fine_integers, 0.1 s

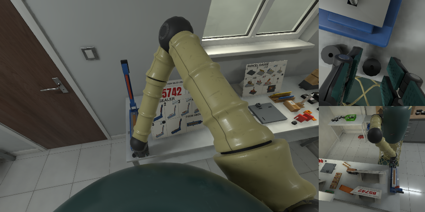R 436 56 41, 14 0 -99, 5 -100 0, 38. Base. Head -8 49. Camera 128 -10 848, 65 -9 -76, -13 -99 0
43639,5645,4057,-31321,-831,-2177,3840,0,0,0,-1321,8564

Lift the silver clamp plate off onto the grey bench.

42399,5294,7242,-31300,-964,-1902,4439,-14,0,-2,-1342,8541
